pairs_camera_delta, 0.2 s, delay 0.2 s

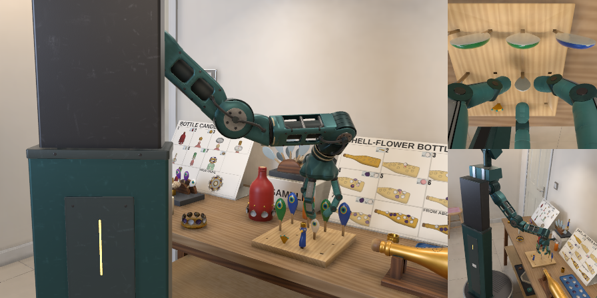R 249 167 1062, -2 99 16, 40 15 -90, 34, tips 0 -25 152, 22 13 152, -22 13 153. Base. Camera 424, 2 -99 -16

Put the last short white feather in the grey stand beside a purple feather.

position x=+0 y=+20 z=+4 rotation rx=+0.0 ry=+0.2 rz=-0.1 grip=+1 thumb thumb_x=+0 thumb_y=+0 thumb_z=+1 index index_x=+1 index_y=+0 index_z=+1 middle middle_x=+0 middle_y=+0 middle_z=+0 | base forward=+0 left=+0 turn_left=+0.0
